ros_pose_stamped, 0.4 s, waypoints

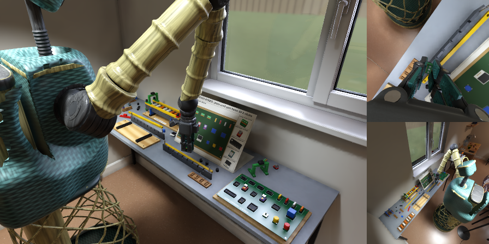R 485 -242 859, 0 0 -100, 93 37 0, 14. Base. Camera -218 -926 1515, 62 63 -47, 71 -71 -1
pose: {position: {x: 0.4854, y: -0.2416, z: 0.8587}, orientation: {x: -0.563, y: -0.827, z: -0.001, w: 0.003}}
gripper: {position: 0.0141}
base: {forward: 0.0000, left: 0.0000, turn_left: 0.000}

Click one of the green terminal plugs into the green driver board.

pose: {position: {x: 0.5129, y: -0.3861, z: 0.8565}, orientation: {x: -0.370, y: -0.929, z: 0.004, w: 0.004}}
gripper: {position: 0.0000}
